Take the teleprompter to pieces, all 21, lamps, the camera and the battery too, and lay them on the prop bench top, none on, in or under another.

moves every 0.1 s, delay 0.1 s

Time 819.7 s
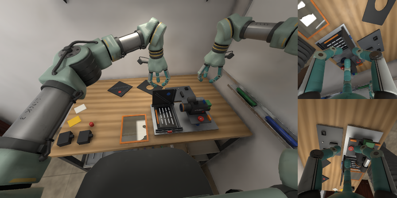C546 R578587373500600500476500403040t500472647i524514647m476514647e604522307 L515589363513599502490499600030t500523647i520488647m480489646e452539317 E494546

L513514501
L509510500
hold
hold
hold
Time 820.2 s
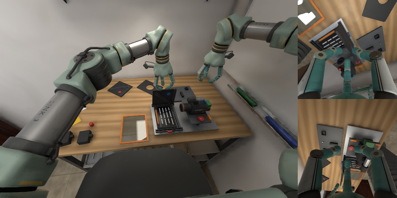C546 R578587373500600500476500403040t500472647i524514647m476514647e604522307 L521594364514599502489500599030t500523647i520488647m480489646e458542317 E494546

hold
hold
hold
L497499498
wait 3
L499499498
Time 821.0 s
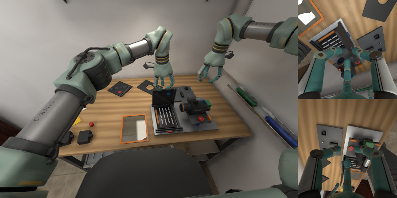C546 R578587373500600500476500403040t500472647i524514647m476514647e604522307 L520594364514599502489499599030t500523647i520488647m480489646e458542317 E494546

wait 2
L499501498
L500503499
L500506499
L501509499
L501511499
L502511498
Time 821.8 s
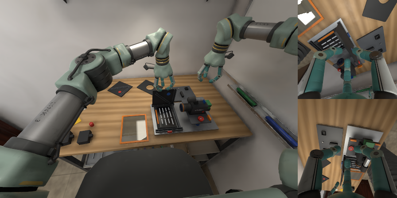C546 R578587373500600500476500403040t500472647i524514647m476514647e604522307 L521596364514599502489499599030t500523647i520488647m480489646e458543317 E494546

L502510499
L502509500500500500500
L501507500
L501505499
hold
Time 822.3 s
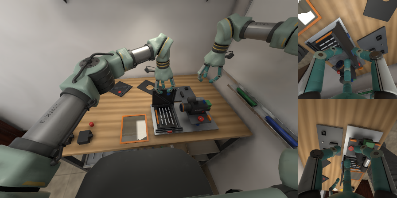C546 R578587373500600500476500403040t500472647i524514647m476514647e604522307 L522601365514599502489500599030t500523647i520488647m480489646e460546317 E494546

hold
hold
L499499498
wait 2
Lt500495500i496502500m504502500
hold
Lt500495500i496503500m504502500
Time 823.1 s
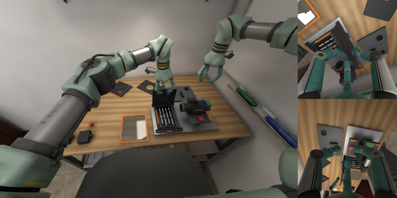C546 R578587373500600500476500403040t500472647i524514647m476514647e604522307 L522602365514599502489500599028t500522647i519489647m481489647e460547317 E494546

Lt500495500i496503500m504503500
Lt500495500i496503500m504503500
Lt500495500i495502500m504503500
Lt500495500i495502500m505502500
Lt500497500i495503500m505502500
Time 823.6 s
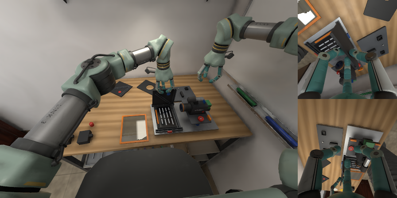C546 R578587373500600500476500403040t500472647i524514647m476514647e604522307 L522602365514599502489500599013t500514647i513493647m487493647e460547317 E494546

Lt500501500i499501500m505503500
Lt500501499m506504499
Lm506504499
Lt500494498i494504497m506504497
Lt500486493i484509490m514509489
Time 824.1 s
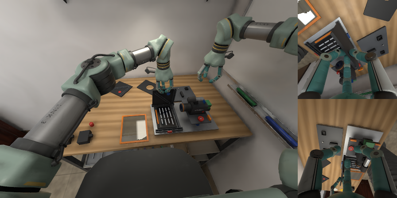C546 R578587373500600500476500403040t500472647i524514647m476514647e604522307 L522602365514599502489500599008t500515647i511494647m492495648e460547317 E494546

Lt500479489i476514483m522514481
Lt500478487i477515482m524516479
Li478514483m523515481
hold
Li479514483
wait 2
L498497498
L498495498
L498494498
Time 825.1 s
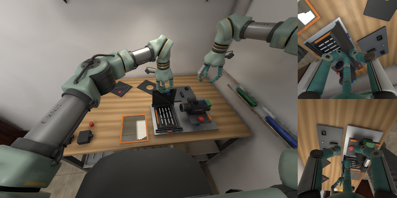C546 R578587373500600500476500403040t500472647i524514647m476514647e604522307 L522602365514599502489500599001t500511646i506495645m495495646e460547317 E494546

L499493498
L499493498m522516481
L499493498
L500492498
L500492497
